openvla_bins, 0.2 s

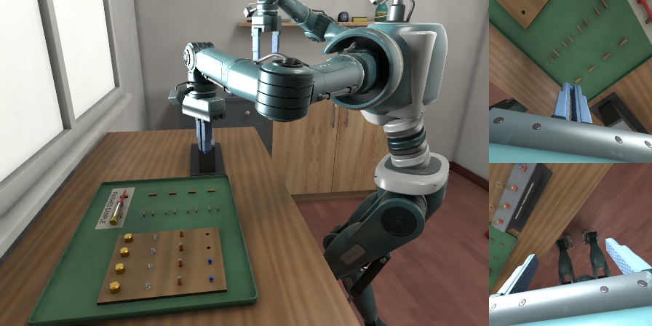R 72 -353 1162, 0 93 38, 55 -32 77, 110. L -97 -43 868, 0 93 37, -67 -28 69, 6. Base. Camera 442, 0 -93 -38

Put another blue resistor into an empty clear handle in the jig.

128 128 128 128 128 128 255 125 100 155 128 128 128 0 128 128 128
